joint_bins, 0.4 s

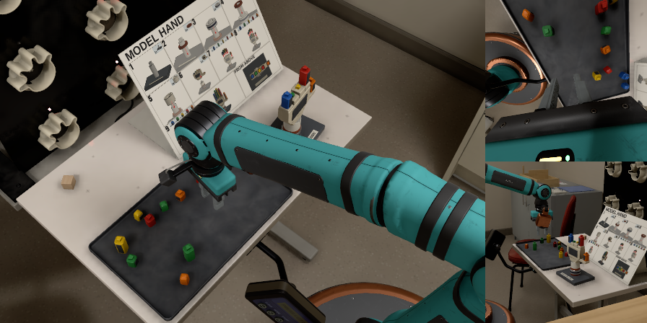R joints 13 -14 124 0 69 101, 482 -97 134, 0 -1 -100, 92 -40 0, 30. Camera 155 405 1089, 26 -52 -81, -90 -44 -1

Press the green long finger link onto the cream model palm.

95 134 138 129 111 172 70
